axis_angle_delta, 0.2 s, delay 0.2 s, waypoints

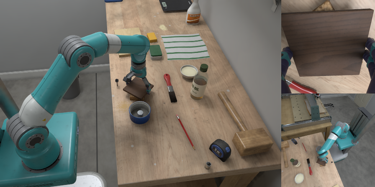R 451 263 42, 0 0 -100, -73 68 0, 95, tips 0 -55 123, 10 54 123, -10 54 123. Camera 360 -470 813, 9 66 -74, 99 -13 0

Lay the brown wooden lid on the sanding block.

position: 0.0 0.2 0.2; rotation: 0.52 -0.41 -0.75 0.1; gripper: 9.9; thumb: 0.0 -0.2 0.0; index: 0.0 0.2 0.0; middle: 0.0 0.2 0.0
